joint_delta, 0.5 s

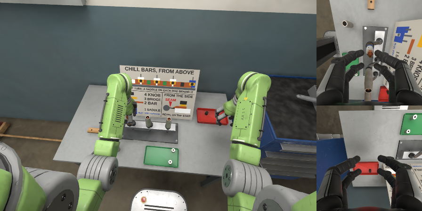R joints 13 -23 90 44 124 143 20, 473 -288 1024, 0 0 -100, -1 100 0, 40, tips 18 -28 147, 18 28 147, -18 28 146, -18 -28 146. L joints -2 -20 72 60 123 144 -55, 476 185 980, 0 0 -100, 100 1 0, 23, tips 19 20 146, 18 -20 146, -18 -20 147, -18 20 147. Torso joints 804. Base. Head 5 55. Camera 105 6 1640, 57 5 -82, 9 -100 0

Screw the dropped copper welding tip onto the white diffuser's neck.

Rt500500500i500500500m500500500r500500500 L502538450524476530691500t500500500i500501500m500500500r500500500 B500500500 E500500
